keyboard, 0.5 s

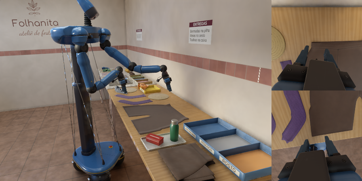R -130 537 1859, 20 98 6, 28 0 -96, 55. L 322 538 1876, 29 96 2, 7 0 -100, 55. Base. Camera 720, -1 28 96, 100 4 0

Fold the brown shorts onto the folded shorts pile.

R> f45 L> f45
